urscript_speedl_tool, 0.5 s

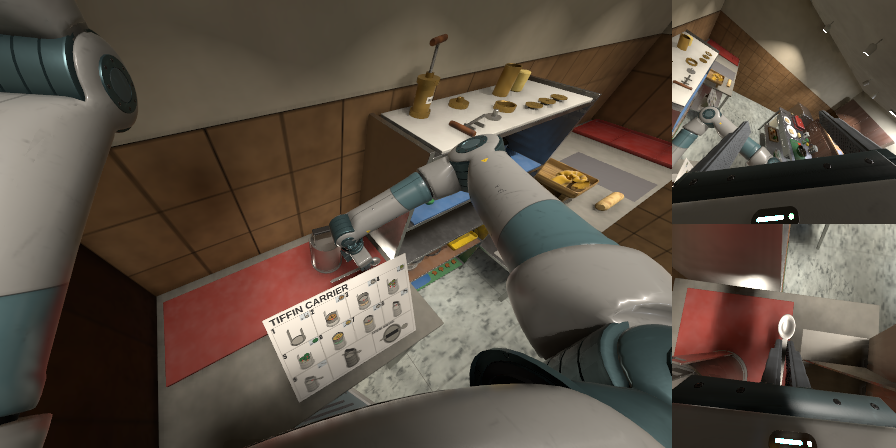R 107 696 428, 33 93 17, 46 0 -89, 9. L 10 -183 219, 97 24 2, 21 -77 -60, 128. Head -15 48. Camera 807, 0 74 67, 100 0 0

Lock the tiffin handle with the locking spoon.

speedl(in_tool([0.119, -0.024, -0.032, -0.09, 0.00, 0.21]), a=5) # right
rq_move(255) # right
speedl(in_tool([0.000, 0.000, 0.001, 0.00, 0.00, 0.00]), a=5) # left
rq_move(0) # left
set_head([0.00, 0.00])
